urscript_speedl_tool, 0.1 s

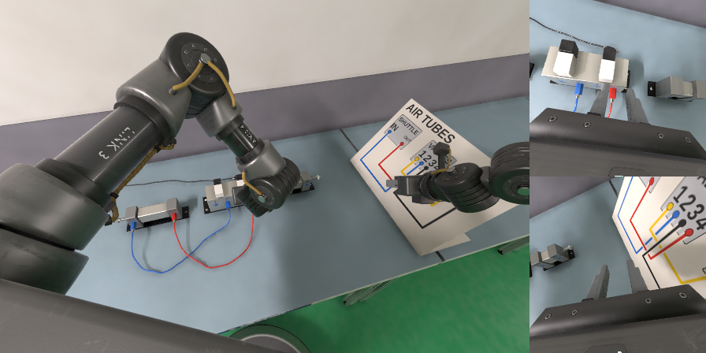R 378 496 398, -4 75 66, 100 0 6, 32. L -44 566 423, -13 76 63, 98 0 19, 29. Base. Head 12 50. Camera 672, 0 76 65, 100 0 0

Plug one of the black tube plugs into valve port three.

speedl(in_tool([0.000, 0.000, 0.000, 0.00, 0.00, 0.00]), a=5) # right
rq_move(180) # right
speedl(in_tool([0.175, 0.000, 0.047, -0.62, -0.09, 0.83]), a=5) # left
rq_move(187) # left
set_base([0.000, 0.000, 0.00])
set_head([0.00, 0.00])
